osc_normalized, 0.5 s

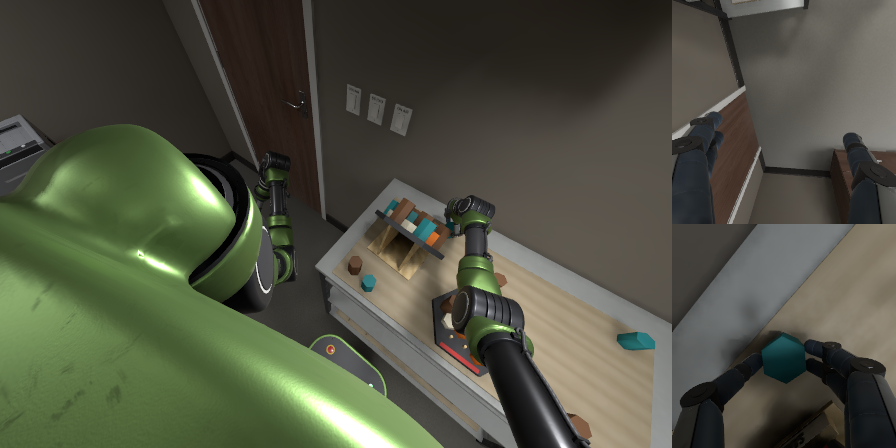R 763 -14 70, 17 -16 -97, -68 -73 0, 44, tips 0 -31 145, 12 30 147, -12 30 147. L 389 622 87, 15 19 -97, -98 18 -11, 126, tips 0 75 145, 12 -74 147, -12 -74 147. Base. Camera 90 46 849, 42 34 -84, 62 -78 0

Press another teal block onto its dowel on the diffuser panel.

[-0.177, -0.139, 0.167, -0.003, 0.003, 0.154, 0.63, 0.000, 0.151, -0.061, 0.000, -0.114, -0.040, 0.000, -0.114, -0.039, 0.000, 0.000, 0.000, 0.000, 0.000, 0.000, -1.00, 0.000, 0.000, 0.000, 0.000, 0.000, 0.000, 0.000, 0.000, 0.000, 0.000, 0.000, 0.000]
